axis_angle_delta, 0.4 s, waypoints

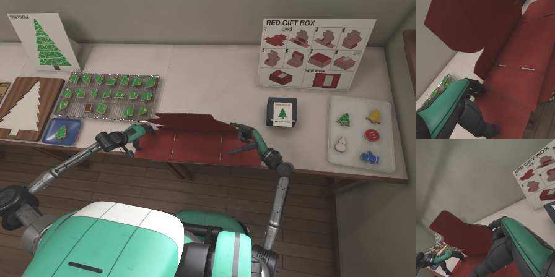R 470 -162 969, 2 98 -18, 99 0 14, 69, tips 15 -12 123, 15 99 126, 6 44 74, -10 40 66, -21 39 60. L 482 248 817, 1 0 -100, -86 51 -1, 80, tips 15 0 124, 21 -95 125, 4 -96 125, -12 -95 122, -27 -94 107. Base. Camera 149 -210 1764, 36 16 -92, 13 -98 -12

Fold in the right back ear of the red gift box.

right position: -2.4 0.0 -1.3; rotation: -0.05 -0.99 0.11 4.6; gripper: 6.9; thumb: 0.0 0.0 0.0; index: 0.0 0.0 0.0; middle: 0.0 0.0 0.1; ring: 0.0 0.0 -0.1; little: 0.1 0.0 0.0
left position: -0.4 0.2 -1.8; rotation: 0.12 0.99 0.06 1.4; gripper: 6.5; thumb: 0.0 -1.4 0.1; index: 0.0 0.0 0.0; middle: 0.1 1.2 0.1; ring: 0.0 0.0 0.0; little: 0.0 -0.1 0.0
